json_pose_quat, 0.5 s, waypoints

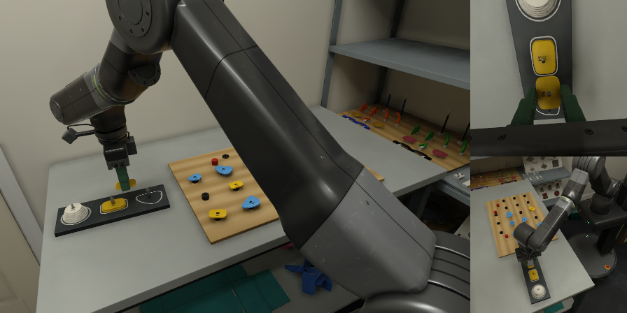R 645 288 78, 0 0 -100, 100 0 0, 33. Base. Camera -32 250 519, 80 -31 -52, -37 -93 -2
{"arm": {"position": [0.645, 0.288, 0.078], "rotation": [0.001, 0.708, 0.706, -0.003], "gripper": 0.033}, "base": [0.000, 0.000, 0.000]}

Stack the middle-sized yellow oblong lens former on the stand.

{"arm": {"position": [0.641, 0.329, 0.066], "rotation": [-0.001, 0.709, 0.706, -0.001], "gripper": 0.028}}
